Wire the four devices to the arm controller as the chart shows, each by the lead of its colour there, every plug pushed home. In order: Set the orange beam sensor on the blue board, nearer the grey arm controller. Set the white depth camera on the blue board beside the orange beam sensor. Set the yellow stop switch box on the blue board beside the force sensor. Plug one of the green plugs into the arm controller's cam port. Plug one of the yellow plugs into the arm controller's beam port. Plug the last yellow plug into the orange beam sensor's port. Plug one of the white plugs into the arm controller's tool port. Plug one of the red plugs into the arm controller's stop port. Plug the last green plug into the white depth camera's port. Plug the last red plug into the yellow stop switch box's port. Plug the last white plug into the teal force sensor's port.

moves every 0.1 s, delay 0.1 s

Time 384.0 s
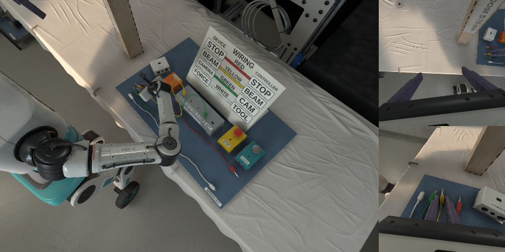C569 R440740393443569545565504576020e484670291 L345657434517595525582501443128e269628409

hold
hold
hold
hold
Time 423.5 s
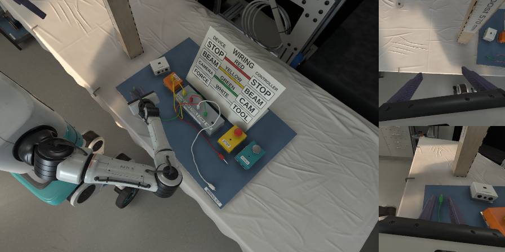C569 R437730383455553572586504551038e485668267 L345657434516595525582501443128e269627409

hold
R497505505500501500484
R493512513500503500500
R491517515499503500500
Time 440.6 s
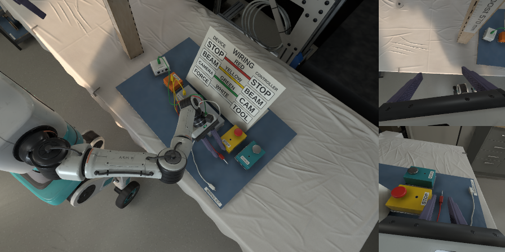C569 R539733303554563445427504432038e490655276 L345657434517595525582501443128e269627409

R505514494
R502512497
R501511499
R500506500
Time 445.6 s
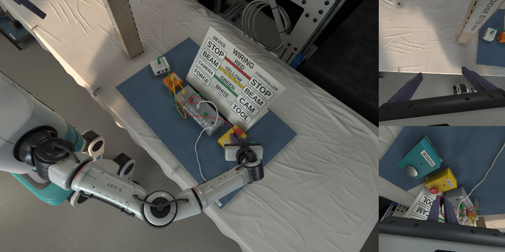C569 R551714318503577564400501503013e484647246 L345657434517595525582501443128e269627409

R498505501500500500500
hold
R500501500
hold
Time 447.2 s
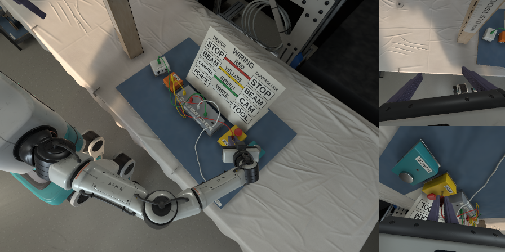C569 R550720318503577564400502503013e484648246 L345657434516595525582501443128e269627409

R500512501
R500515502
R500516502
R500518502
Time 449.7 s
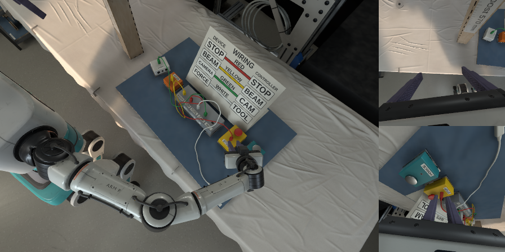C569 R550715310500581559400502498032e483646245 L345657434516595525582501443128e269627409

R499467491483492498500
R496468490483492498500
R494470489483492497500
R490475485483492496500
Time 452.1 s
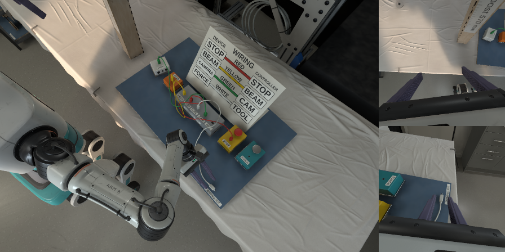C569 R525731271552570451428504430038e481645241 L345657434516595525582501443128e269627409

hold
hold
hold
R505505495500500500484
R509511491
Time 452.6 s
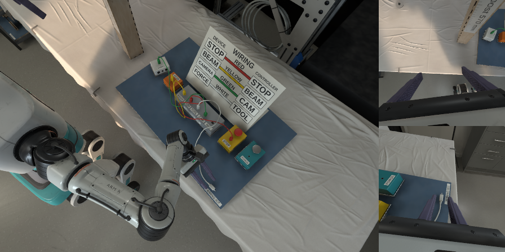C569 R525731271552570451428504430038e481645241 L345657434516595525582501443128e269627409

R509514491
R506513495500499500500
R502512498
R500510501
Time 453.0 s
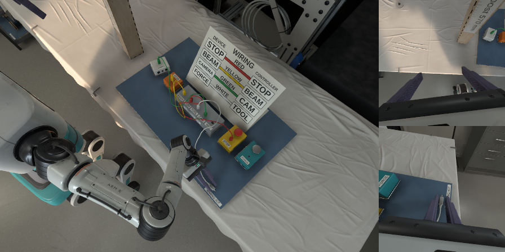C569 R528737267552570451429504430022e481646241 L345657434516595525582501443128e269627409

R500505501
hold
R500500500
R500500500500500500478
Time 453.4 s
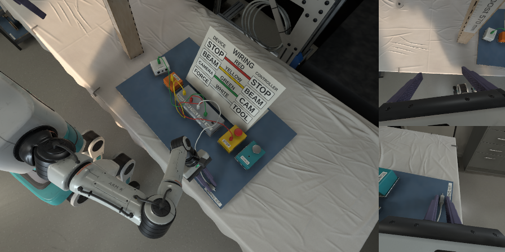C569 R528739268552570451429504430022e482647242 L345657434516595525582501443128e269627409

hold
hold
hold
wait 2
R500498501
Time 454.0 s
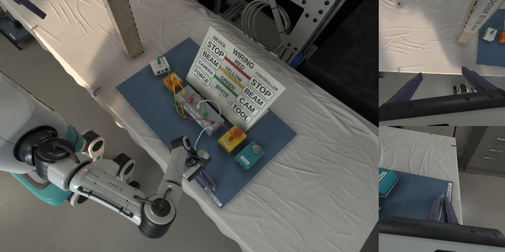C569 R528739268552570451429504430013e482647242 L345657434516595525582501443128e269627409

R500493501
R500487501
R500483501
R500486501
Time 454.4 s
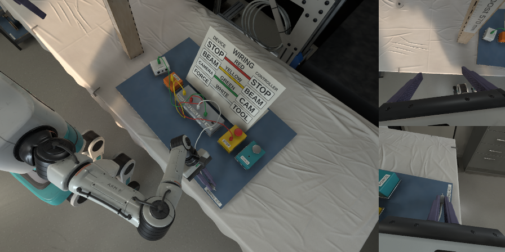C569 R528735268552570451429504430013e481646241 L345657434516595525582501443128e269627409

R500493500
hold
hold
R500486502504505504500
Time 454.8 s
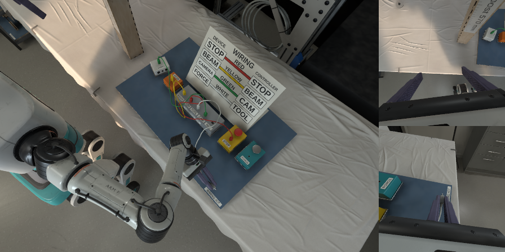C569 R528732268552570451429504430013e481645240 L345657434516595525582501443128e269627409

R500471503509510508500
R501466503511512509500
R503467502511512508500
R506468503511512508500
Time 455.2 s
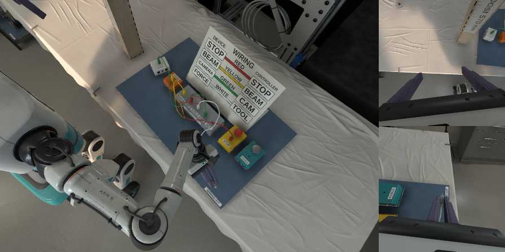C569 R528721269537581454419504441013e478641236 L345657434516595525582501443128e269627409

R508468505511512508500
R509470508512512507500
R510472509512511506500
R512473510512511505500
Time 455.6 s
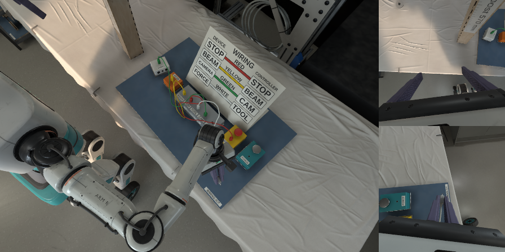C569 R532707272520592465409504458013e477639234 L345657434516595525582501443128e269627409

R514475512512512504500
R516477513513512504500
R518478513513512504500
R519480514513511503500
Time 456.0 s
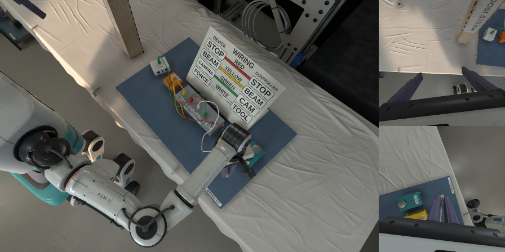C569 R539696277508598482403503476013e480640238 L345657434516595525582501443128e269627409

R520483515513511502500
R522486516513512501500e508497517 Le501500500
R523488518513512501500
R524490519513512500500
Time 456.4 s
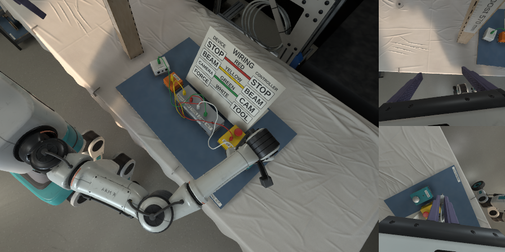C569 R548688284502600501400503494013e484640246 L345657434517595525582501443128e269627409

R523495518513512499500
R524499517514512498500
R524503517514511498500
R523509517514511498500
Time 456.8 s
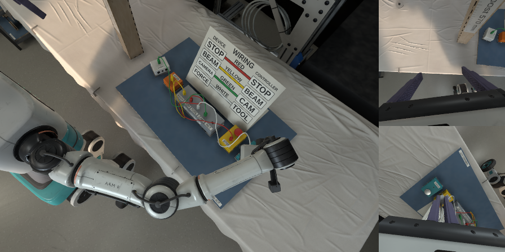C569 R558687291505598522401502513013e487639254 L345657434517595525582501443128e269627409

R522514517513512497500
R519520513513512496500
R514524509514512496500
R510528505514512496500
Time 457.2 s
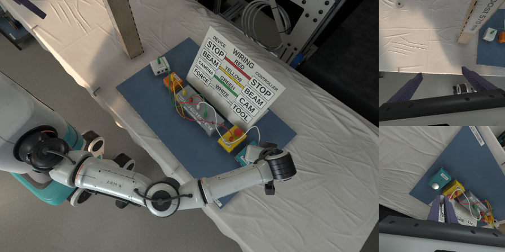C569 R567694298515591539405502530013e487642254 L345657435517595525582501443128e269627409

R507530503514511495500
R503531502513511494500
R501532501513511494500
R499531501512511495500
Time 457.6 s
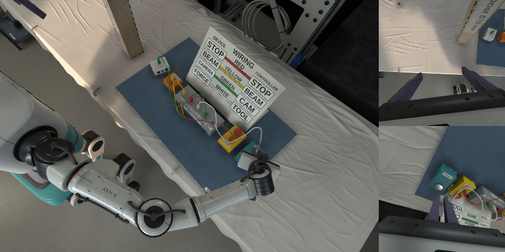C569 R570707299530580552412502547013e482643241 L345657434517595525582501443128e269627409

R498528500510510495500
R498521499505506497500
R499513498
R499509499
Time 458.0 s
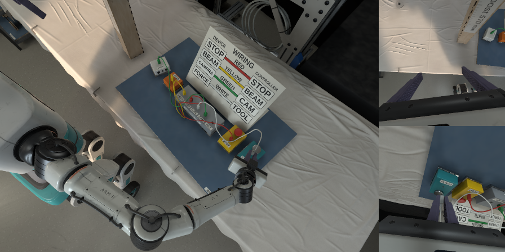C569 R570718299541571557418501557013e479641236 L345657434517595525582501443128e269627409

R499506499
hold
hold
hold
R499505499
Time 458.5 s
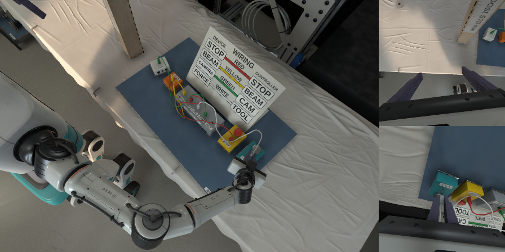C569 R570720299540572557418501557013e479641237 L345657434516595525582501443128e269627409

R498510498
R498509499
R499506500
R500505500
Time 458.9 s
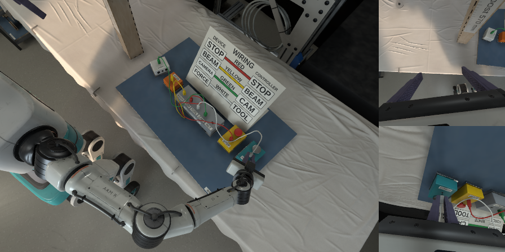C569 R569723298540572557418501557013e479642237 L345657434516595525582501443128e269627409

R500507500
R499506501
hold
hold
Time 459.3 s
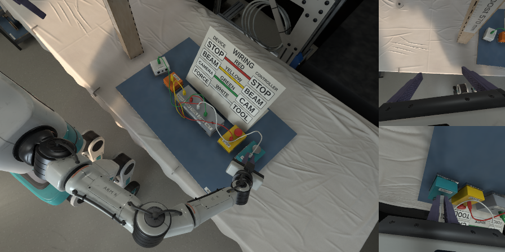C569 R569724298541571557418501557013e479643238 L345657434517595525582501443128e269627409

R499506501
R499509501
R499513501
R499515501
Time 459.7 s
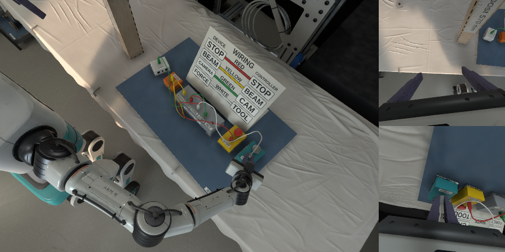C569 R569725298541571557418501557013e480643238 L345657434517595525582501443128e269627409

R499512502
hold
R499507501
R499503501
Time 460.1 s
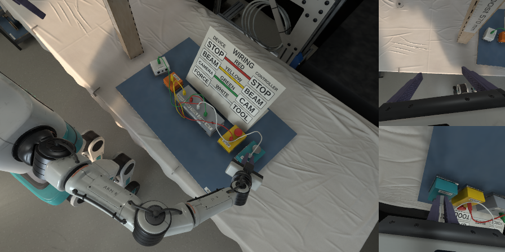C569 R569726298541571558418501557013e480644238 L345657434517595525582501443128e269627409

hold
R499502501
hold
hold
R499502501500499500514
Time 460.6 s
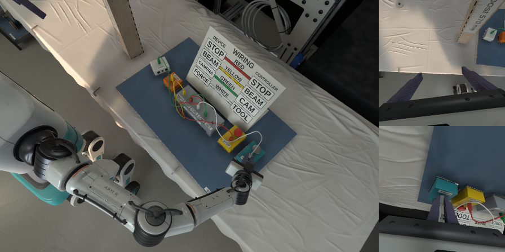C569 R569726298541571557418501557013e480644238 L345657434517595525582501443128e269627409

R499502501500499500513
hold
R499502501500500501500
hold
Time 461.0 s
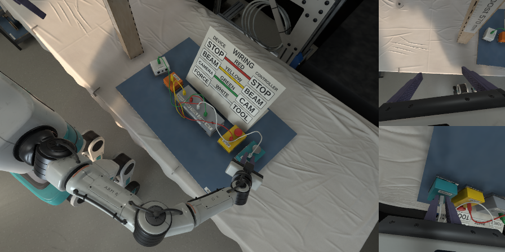C569 R569726299540571558418501557027e480644238 L345657434517595525582501443128e269627409

hold
R499497498
R496491493
R493486488
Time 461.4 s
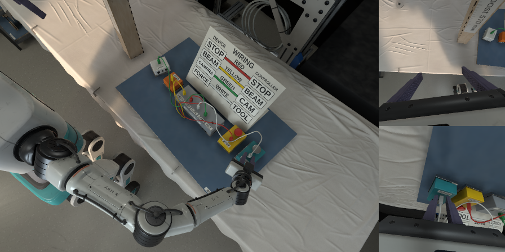C569 R568725298540571557418501557026e480643238 L345657434516595525582501443128e269627409

R490483485
R490480485
R490477486500500500500
R491475487e486484485
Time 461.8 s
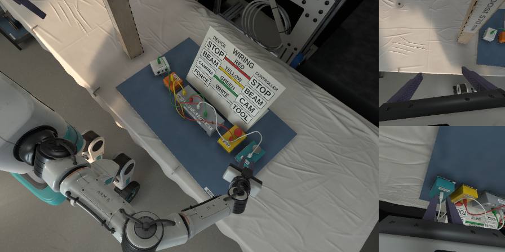C569 R564717291541571557418501557026e476636232 L345657434516595525582501443128e269627409

R492476486
R493476487500500500540
R495474490500500500540
R495473493500500500540
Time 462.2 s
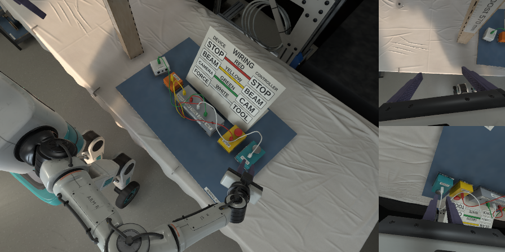C569 R561706286541571557418501558026e470628226 L345657434516595525582501443128e269628409

R495471494501500500540
R495471494501499500525
R496470495
R498476498500500501500
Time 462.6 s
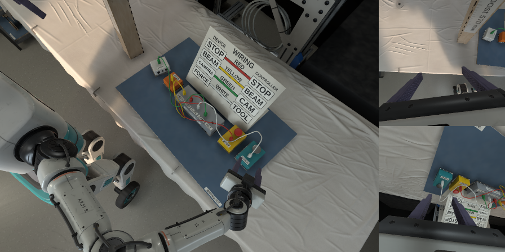C569 R559693283541571558418501557066e465622224 L345657434516595525582501443128e269628409

R499488500
hold
hold
hold
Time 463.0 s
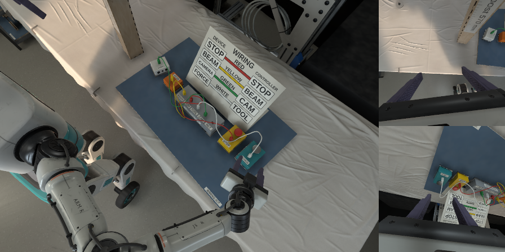C569 R558688283541571557418501557070e463618223 L345657434516595525582501443128e269628409

hold
hold
hold
hold
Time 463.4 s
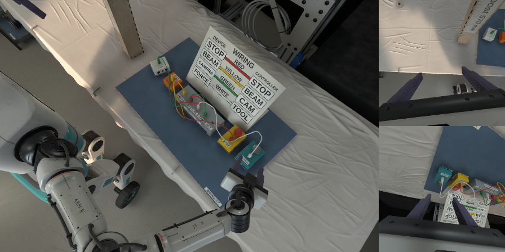C569 R558688283541571557418501557070e463618223 L345657434516595525582501443128e269628409

hold
hold
hold
hold
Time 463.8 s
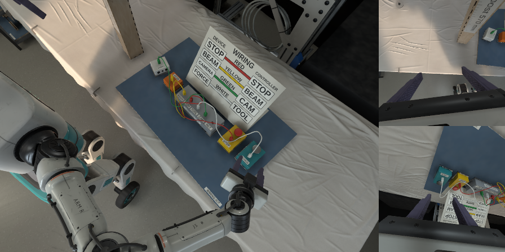C569 R558688283541571557418501557070e463618223 L345657434516595525582501443128e269628409

done
